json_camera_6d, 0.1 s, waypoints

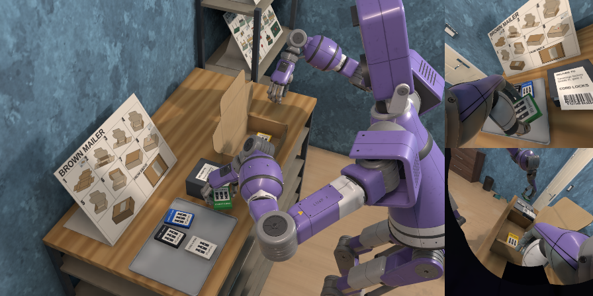R 222 -192 1826, -3 77 64, -54 53 -66, 34, tips 15 22 124, 21 71 125, 4 71 125, -13 72 122. L -4 145 1481, 1 74 68, 100 -6 6, 50, tips 16 -13 124, 21 -78 126, 4 -79 125, -13 -79 121. Base. Camera 2067, 0 -73 -68
{"right": {"position": [0.222, -0.192, 1.826], "rotation": [0.842, 0.366, -0.395, -0.538, 0.527, -0.658], "gripper": 0.034, "thumb": [0.015, 0.022, 0.124], "index": [0.021, 0.071, 0.125], "middle": [0.004, 0.071, 0.125], "ring": [-0.013, 0.072, 0.122]}, "left": {"position": [-0.004, 0.145, 1.481], "rotation": [-0.085, -0.674, 0.733, 0.996, -0.061, 0.059], "gripper": 0.050, "thumb": [0.016, -0.013, 0.124], "index": [0.021, -0.078, 0.126], "middle": [0.004, -0.079, 0.125], "ring": [-0.013, -0.079, 0.121]}, "base": [0.000, 0.000, 0.000]}

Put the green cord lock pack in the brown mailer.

{"right": {"position": [0.222, -0.192, 1.826], "rotation": [0.843, 0.365, -0.394, -0.537, 0.528, -0.658], "gripper": 0.034, "thumb": [0.015, 0.022, 0.124], "index": [0.021, 0.070, 0.125], "middle": [0.004, 0.071, 0.125], "ring": [-0.013, 0.072, 0.122]}, "left": {"position": [0.035, 0.109, 1.516], "rotation": [-0.036, -0.677, 0.735, 0.999, -0.033, 0.019], "gripper": 0.036, "thumb": [0.015, -0.031, 0.121], "index": [0.021, -0.068, 0.124], "middle": [0.004, -0.072, 0.124], "ring": [-0.012, -0.077, 0.122]}, "base": [0.000, 0.001, 0.000]}
